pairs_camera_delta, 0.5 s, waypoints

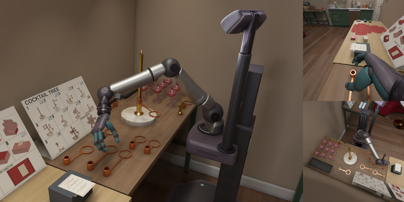R -176 186 1140, 44 90 6, -55 32 -77, 67, tips 15 6 124, 24 88 125, 7 88 126, -10 40 66, -21 40 59. Base. Camera 775, 6 -91 -41

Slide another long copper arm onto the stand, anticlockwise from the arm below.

position x=-21 y=+72 z=-9 rotation rx=+0.0 ry=-4.1 rz=-1.7 grip=-1 thumb thumb_x=+0 thumb_y=+0 thumb_z=+0 index index_x=+0 index_y=+0 index_z=+0 middle middle_x=+0 middle_y=+0 middle_z=+0 ring ring_x=+0 ring_y=+0 ring_z=+0 little little_x=+0 little_y=+0 little_z=+0 | base forward=+0 left=+0 turn_left=+0.0
